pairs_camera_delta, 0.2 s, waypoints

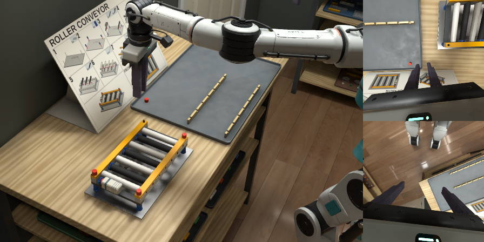R 418 -397 1477, -4 76 64, -86 30 -41, 128. L -123 -91 1373, -7 76 65, -36 59 -73, 25. Base. Camera 1732, 4 -76 -64

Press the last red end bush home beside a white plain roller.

R: position x=+0 y=+0 z=+0 rotation rx=-0.1 ry=+0.0 rz=+0.0 | L: position x=+11 y=-11 z=+50 rotation rx=-0.2 ry=+1.3 rz=-0.1 | base forward=+0 left=+0 turn_left=+0.0
